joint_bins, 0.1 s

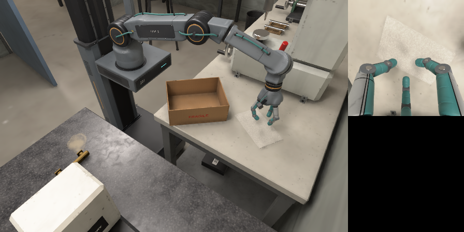R joints -9 71 38 -29 76 -153, 773 79 53, 12 -10 -99, -79 59 -16, 47, tips 0 -31 147, 27 16 147, -27 16 147. Torso joints 496. Camera 866 -655 771, -43 53 -73, 80 60 -3

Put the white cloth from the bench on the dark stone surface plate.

128 129 126 128 129 126 84 128 128 128 128 128 128 128 128 128 128
